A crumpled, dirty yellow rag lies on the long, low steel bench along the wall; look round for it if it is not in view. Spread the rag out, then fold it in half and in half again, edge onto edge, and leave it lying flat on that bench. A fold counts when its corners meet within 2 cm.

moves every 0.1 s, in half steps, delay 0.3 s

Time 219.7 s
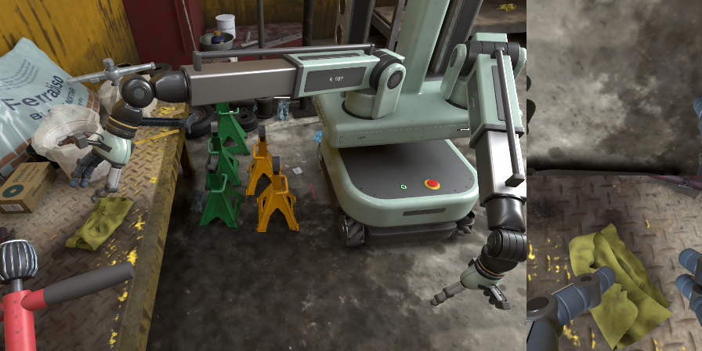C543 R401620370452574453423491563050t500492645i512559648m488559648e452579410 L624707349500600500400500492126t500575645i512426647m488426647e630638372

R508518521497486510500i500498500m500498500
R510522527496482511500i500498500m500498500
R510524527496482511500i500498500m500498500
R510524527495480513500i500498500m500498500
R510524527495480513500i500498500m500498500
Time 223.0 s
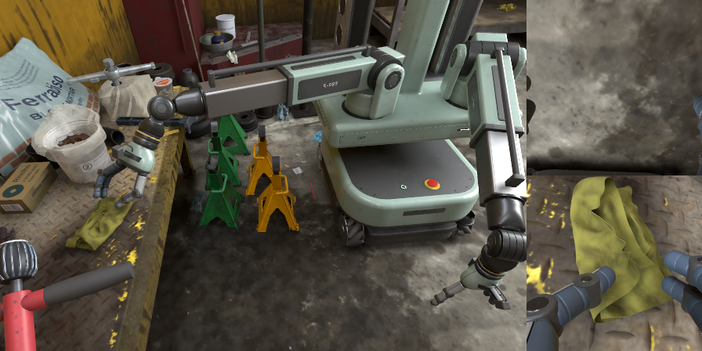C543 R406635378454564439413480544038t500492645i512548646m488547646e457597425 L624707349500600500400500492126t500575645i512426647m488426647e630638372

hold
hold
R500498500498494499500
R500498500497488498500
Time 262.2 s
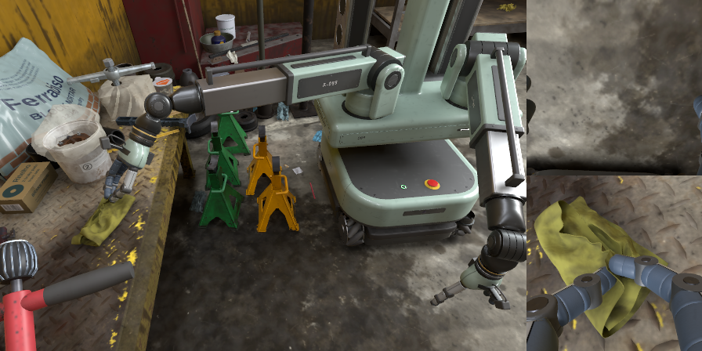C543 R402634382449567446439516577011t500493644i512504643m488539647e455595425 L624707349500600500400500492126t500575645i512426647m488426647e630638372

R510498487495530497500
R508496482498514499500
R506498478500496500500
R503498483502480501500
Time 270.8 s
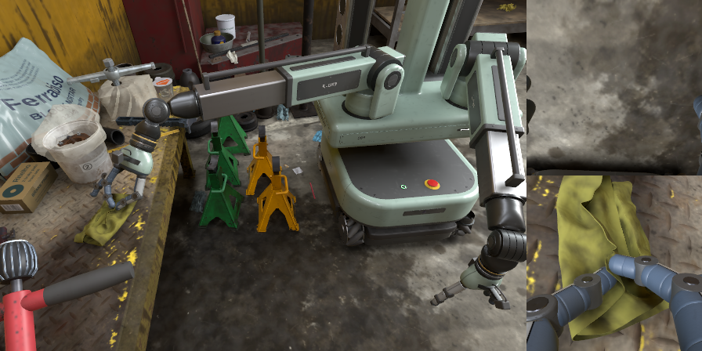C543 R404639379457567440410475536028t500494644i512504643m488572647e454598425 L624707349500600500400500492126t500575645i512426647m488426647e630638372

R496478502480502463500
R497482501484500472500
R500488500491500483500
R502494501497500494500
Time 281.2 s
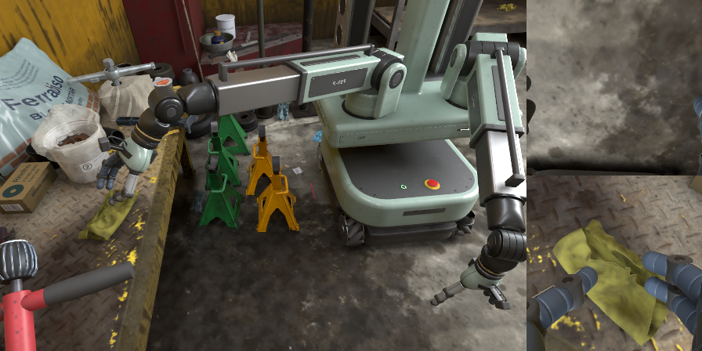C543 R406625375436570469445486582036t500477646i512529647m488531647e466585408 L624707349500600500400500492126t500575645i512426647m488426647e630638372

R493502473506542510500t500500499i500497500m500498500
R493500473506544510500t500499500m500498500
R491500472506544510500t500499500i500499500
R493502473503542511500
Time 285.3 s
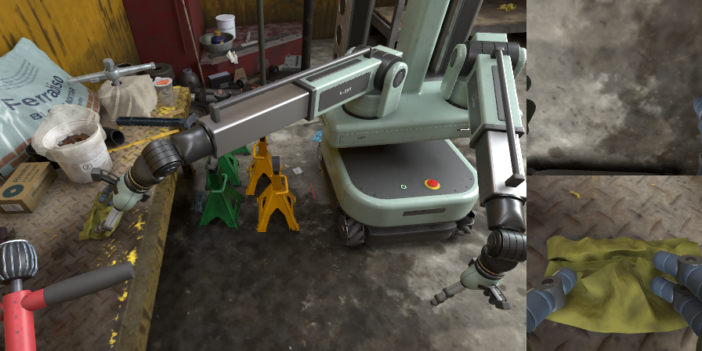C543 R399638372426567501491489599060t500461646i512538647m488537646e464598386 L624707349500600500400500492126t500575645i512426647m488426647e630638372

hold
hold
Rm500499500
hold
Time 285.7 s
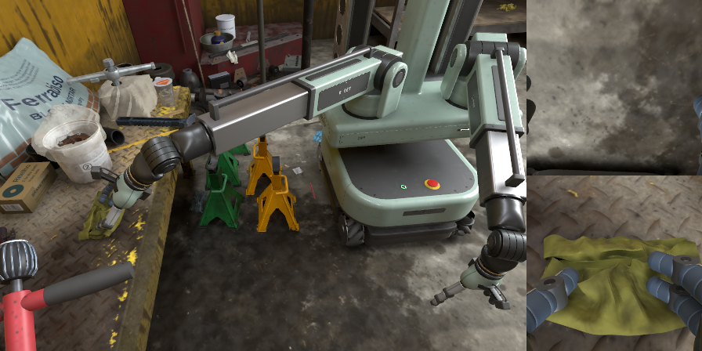C543 R399638372427568500490490599054t500463645i512534646m488534646e464597388 L624707349500600500400500492126t500575645i512426647m488426647e630638372

R500492500t500499500i500502500m500501500
R500482500t500491501i500510501m500510501
R500470500t500483501i500519501m500519501
R500460500t500482500i500520500m500520500
R503452499
R505450496m500507499
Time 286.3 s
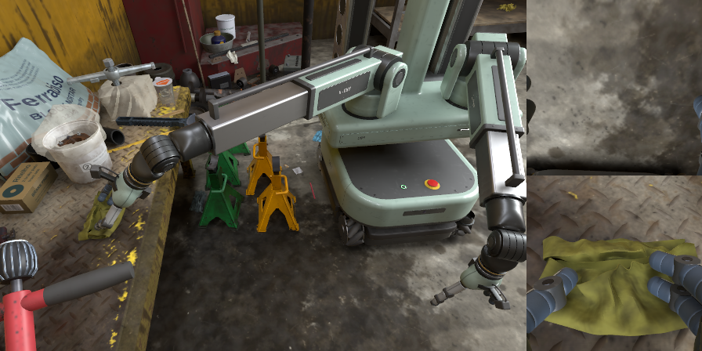C543 R399637372427568500490490599062t500459646i512538647m488538647e464597388 L624707349500600500400500492126t500575645i512426647m488426647e630638372

R510452492
R511458490
R511466490
R508476491
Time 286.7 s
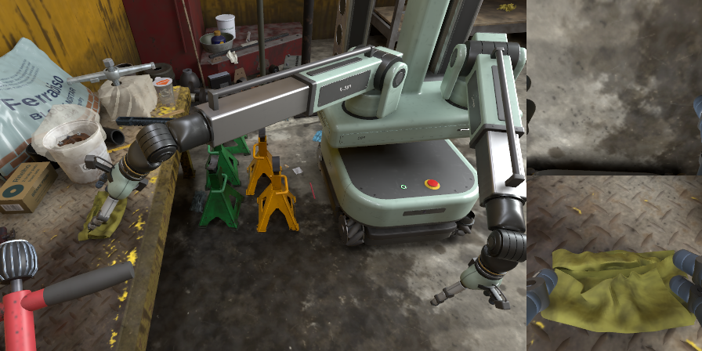C543 R399630372427568500490490599094t500444645i512555647m488555647e464591388 L624707349500600500400500492126t500575645i512426647m488426647e630638372

R507482492
hold
hold
hold
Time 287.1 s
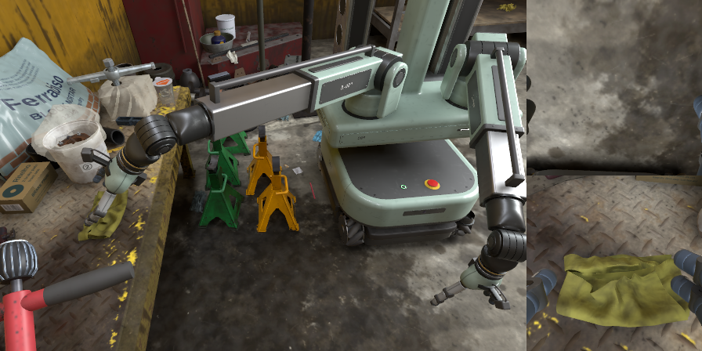C543 R401625370427568500490490599095t500444645i512555647m488555647e465586386 L624707349500600500400500492126t500575645i512426647m488426647e630638372

hold
R492514498506500497500t500513500i500489500m500488500
R484530495512500495500
R481544493515500495500i500489500m500489500
R484548495513500498500t500503500i500498500m500498500
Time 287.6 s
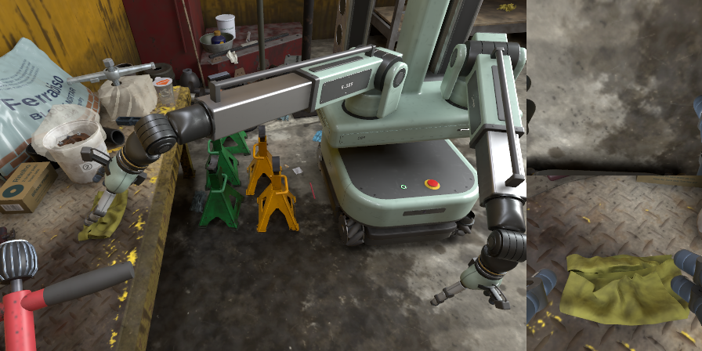C543 R401624370427568500490490599094t500444645i512555647m488555647e465585386 L624707349500600500400500492126t500575645i512426647m488426647e630638372

R490544497510500499500t500495500i500497500m500498500
R494536499509498501500t500497500
R497522501505496499500t500501500
R499516502503496499500t500504500i500497500m500497500
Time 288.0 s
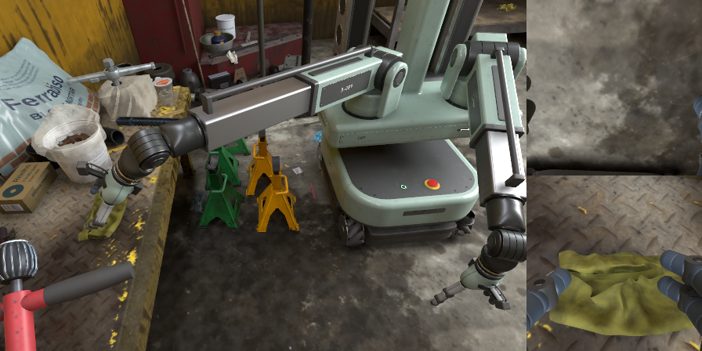C543 R398631369428570505490482598072t500455646i512545647m488544647e462590382 L624707349500600500400500492126t500575645i512426647m488426647e630638372

R499510502500496500500t500514499i500490499m500489499
R500508500497496501500t500503500i500497500m500497500
Rt500499500i500502500m500502500
R500500500
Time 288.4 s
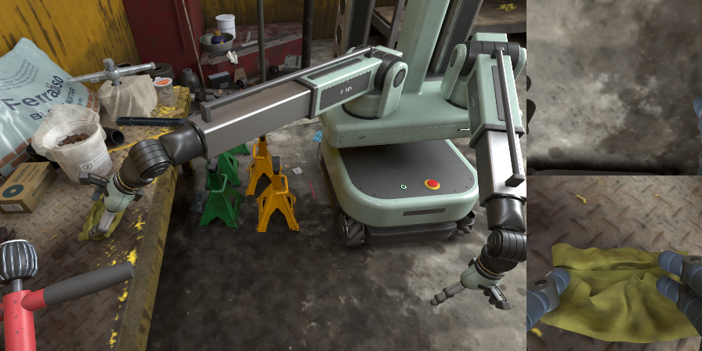C543 R397636369429570506488479597069t500456646i512542647m488542647e461594381 L624707349500600500400500492126t500575645i512426647m488426647e630638372

hold
Rt500498500
Rt500498500
hold
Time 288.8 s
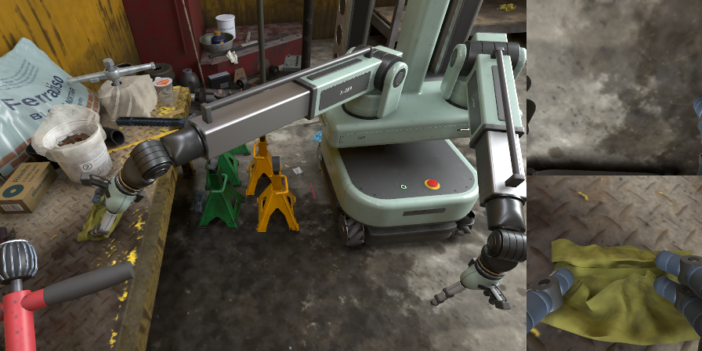C543 R397637369428570504487480597067t500457645i512542647m488541646e461595382 L624707349500600500400500492126t500575645i512426647m488426647e630638372

R500498500497498501500t500491500i500507500m500507500
R500500504493496500500t500490500
R499502506488494500500t500491500
R498502508488494500500t500494500
R498500508491494499500
R497498510t500498499
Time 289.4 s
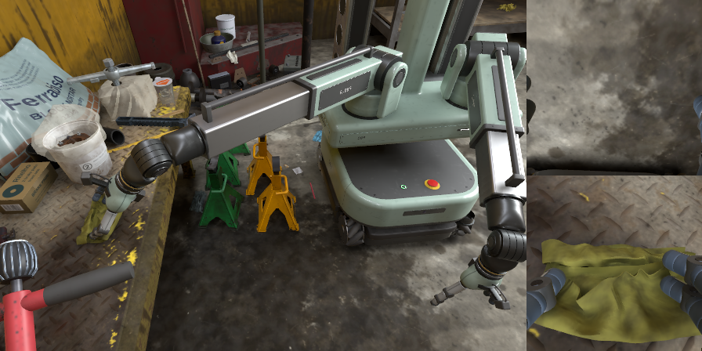C543 R397637370428570501485483597081t500450646i512547647m488547647e461596383 L624707349500600500400500492126t500575645i512426647m488426647e630638372

R498498508497496501500t500500499
Rt500502500
Rt500503500
R500496500500500500500t500504501
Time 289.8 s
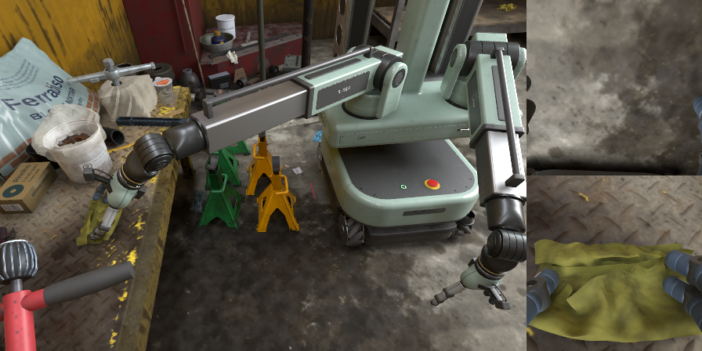C543 R397638371428570496482488598086t500445645i512549647m488548646e461596388 L624707349500600500400500492126t500575645i512426647m488426647e630638372

hold
Rt500503500
hold
R502494501t500509500i500491500m500490500
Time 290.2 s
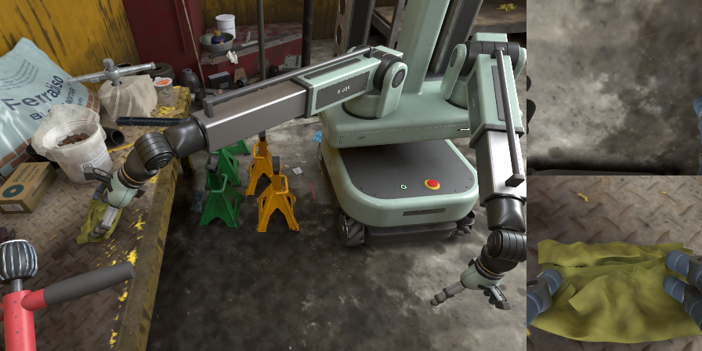C543 R396638371428570495482488598083t500449645i512549647m488548646e460596389 L624707349500600500400500492126t500575645i512426647m488426647e630638372

R502482501t500511500i500488500m500488500
R500470500i500488500m500488500
R500456500t500507500i500488500m500488500
R501454498502498501500t500511500i500488500m500488500
R504464493506492501500t500511500i500488500m500488500
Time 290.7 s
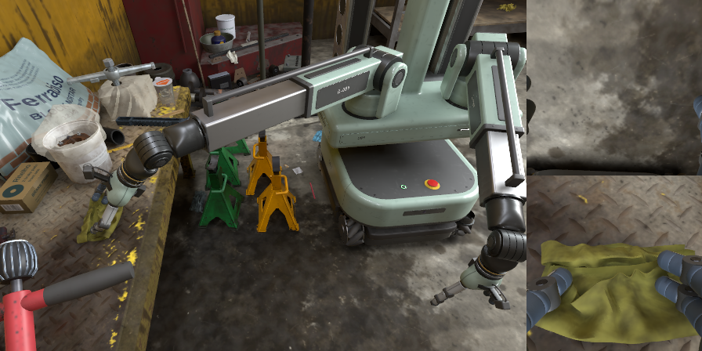C543 R396636371428570495482488598065t500458645i512540647m488540647e460595389 L624707349500600500400500492126t500575645i512426647m488426647e630638372

R508478491509486501500t500512500i500488500m500488500
R510486487511482502500t500512500i500488500m500488500
R510490487512480503500t500512500i500488500m500488500
R508490486512480503500t500512500i500488500m500489500
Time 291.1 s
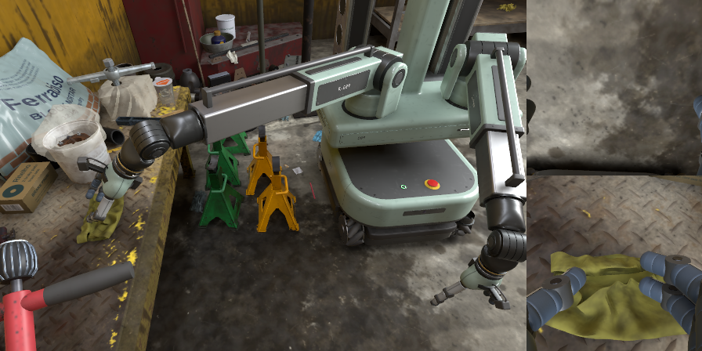C543 R397630371428569494479486597040t500470646i512527647m488527647e460590389 L624707349500600500400500492126t500575645i512426647m488426647e630638372

R508492486512480503500t500505500i500494500m500495500
R508492486512480503500t500505500i500495500m500496500
R510494487512480503500t500504499i500497499m500497499
R510494487512480503500t500513495i500490496m500490496
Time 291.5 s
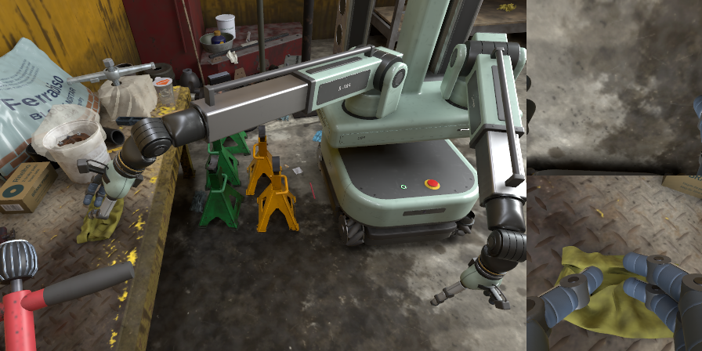C543 R398629368428569491469479593013t500484646i512514647m488513647e462589389 L624707349500600500400500492126t500575645i512426647m488426647e630638372

R510496487512480503500t500502499i500498499m500498499
R508496486512480503500t500506497i500495498m500495498
R507498488512480503500t500496503i500504502m500504502
R507498488512480503500
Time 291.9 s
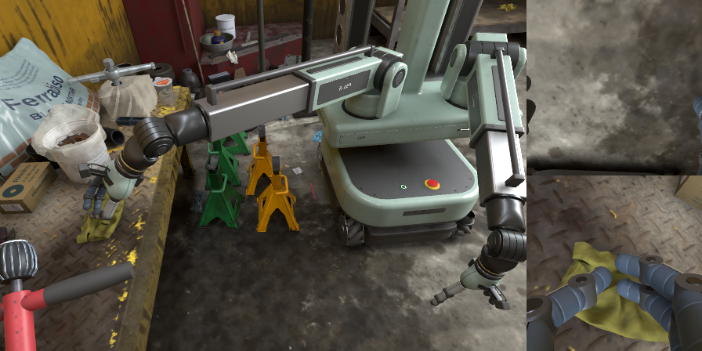C543 R399628366429569488459472587000t500492643i512507645m488507645e463588388 L624707349500600500400500492126t500575645i512426647m488426647e630638372

R510500487512482503500
R510500487512482503500
R508502486512480503500
R508502486511480502500
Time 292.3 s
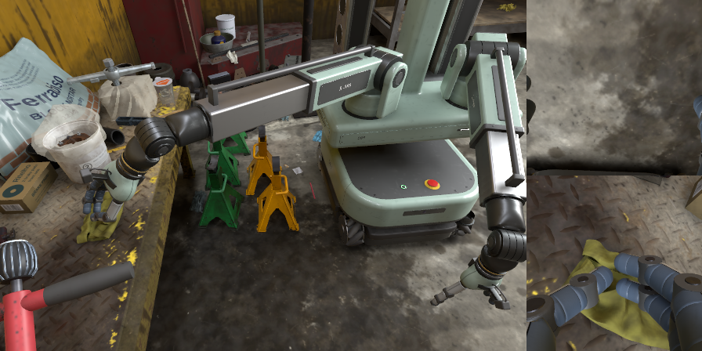C543 R401628364429569485450466579003t500489645i512509646m488509646e464588388 L624707349500600500400500492126t500575645i512426647m488426647e630638372

R508504486511480502500
R510504487512480503500
R509504489511482502500
hold
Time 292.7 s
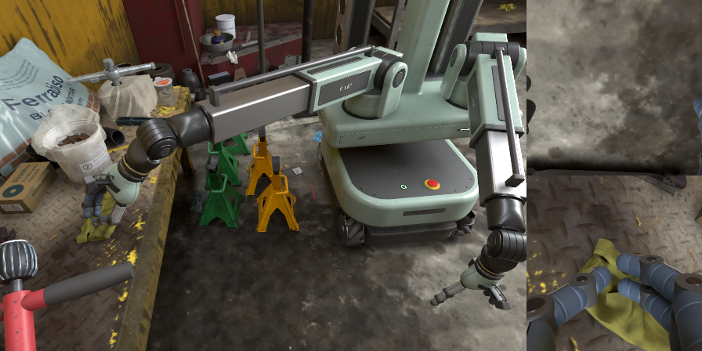C543 R402629361430569482442460570004t500489646i512510647m488510646e464589388 L624707349500600500400500492126t500575645i512426647m488426647e630638372

hold
R500498500502498501500
hold
hold
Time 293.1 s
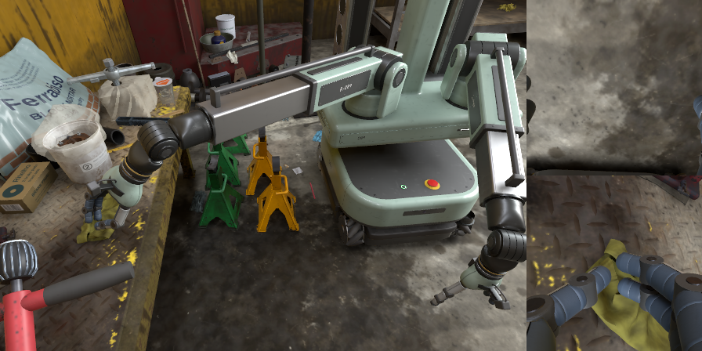C543 R403630360431570479436456563004t500489646i512510647m488510646e465589388 L624707349500600500400500492126t500575645i512426647m488426647e630638372

R505510496502502501500
R507522492503502502500
R507530492
R502530497
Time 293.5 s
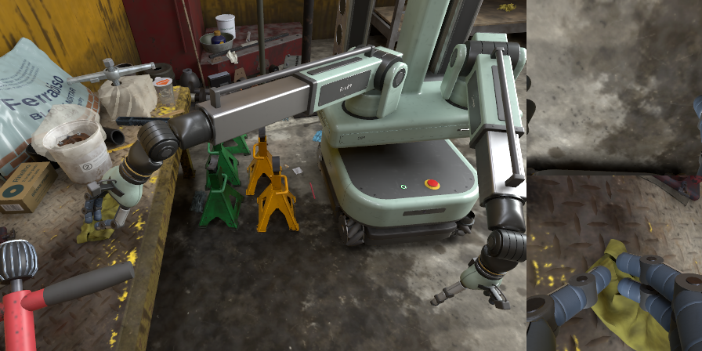C543 R403630360431570479436455562004t500489646i512510647m488510646e465590388 L624707349500600500400500492126t500575645i512426647m488426647e630638372

R500524500
R501518503
R501512503
hold
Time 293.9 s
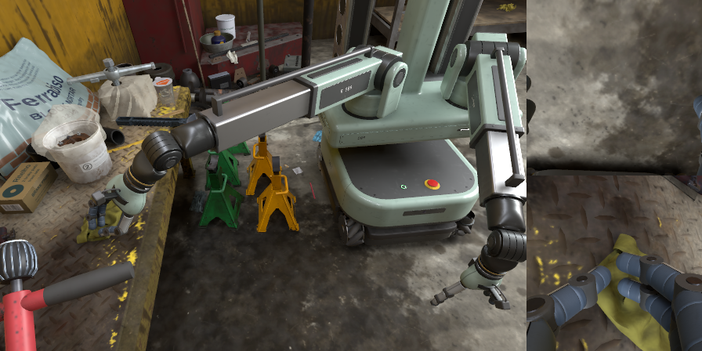C543 R404635359430569481437454562004t500489646i512510647m488510646e466594386 L624707349500600500400500492126t500575645i512426647m488426647e630638372

R500502500
Rt500499500
hold
hold
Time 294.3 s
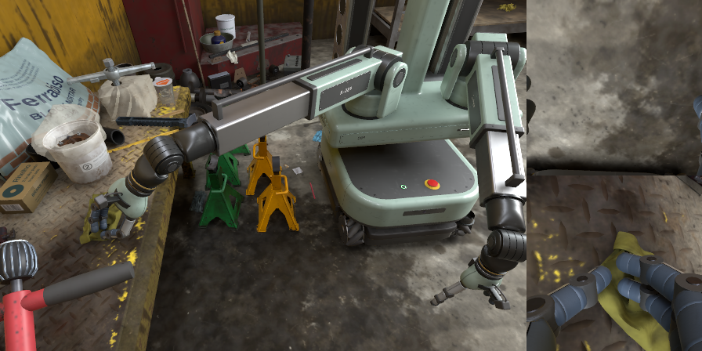C543 R404637359430569481437454562004t500489646i512510647m488510646e466596386 L624707349500600500400500492126t500575645i512426647m488426647e630638372

R501498503490506497500t500486500i500512500m500512500
R499498506482512494500t500472499i500522500m500522500
R498498508476516493500t500470498
R498500508477516491500t500473498
R498504508479516492500t500479499
R495504509483514493500
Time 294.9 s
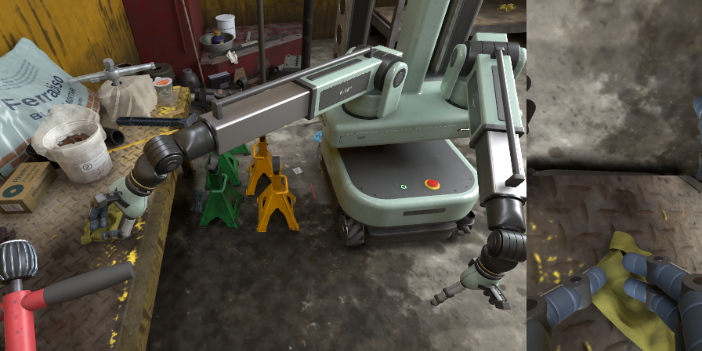C543 R403637359431569480438457566021t500481645i512519647m488519647e465596387 L624707349500600500400500492126t500575645i512426647m488426647e630638372

R495504509485512494500t500499503i500496500m500497500
R495504509489510496500t500512502i500491499m500491499
R498504508490508497500t500523499i500485497m500485497
R497504510490508497500t500526495i500483495m500483495
